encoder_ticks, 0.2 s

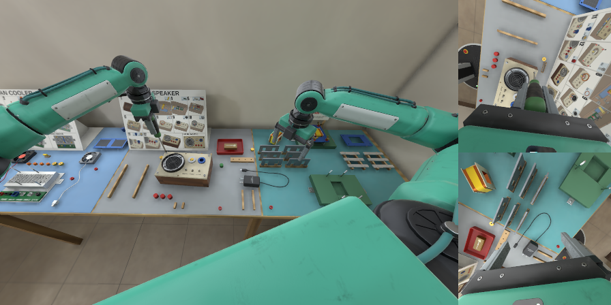R joints 76 79 -72 129 90 -94 -61, 425 -373 185, 0 0 -100, -94 -34 0, 110. L joints 91 22 -84 81 88 -98 134, 663 87 226, 1 4 -100, 97 -24 0, 29. Torso joints 626. Base. Head -20 49. Camera 129 -29 612, 62 -23 -75, -34 -94 0
2910,2947,1223,3512,3071,977,1358,110,3086,2301,1093,2966,3053,932,3577,29,626,0,0,2048,1819,2602

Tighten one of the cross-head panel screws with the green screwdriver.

2910,2947,1223,3512,3070,977,1358,110,3080,2301,1094,2967,3045,938,3441,0,626,0,0,2048,1818,2602
